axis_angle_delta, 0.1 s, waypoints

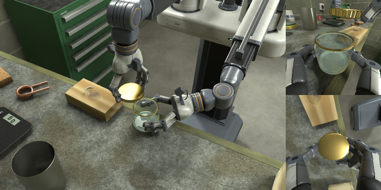R 685 -54 122, 0 0 -100, -98 21 0, 71, tips 0 -45 145, 12 42 146, -12 45 146. L 678 3 38, 63 -75 -21, -77 -64 0, 76, tips 0 48 145, 12 -46 147, -12 -45 146. Camera 1131 292 645, -60 -40 -69, -54 84 -1

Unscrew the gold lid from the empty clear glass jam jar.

right position: 0.3 -4.1 -0.2; rotation: -0.01 0.01 -1.00 3.1; gripper: 5.6; thumb: 0.0 1.5 -0.1; index: 0.0 -1.0 -0.1; middle: 0.0 -1.6 -0.2
left position: 0.0 0.0 0.0; gripper: 6.2; thumb: 0.0 -3.7 -0.8; index: 0.0 3.0 -0.5; middle: 0.0 3.1 -0.5
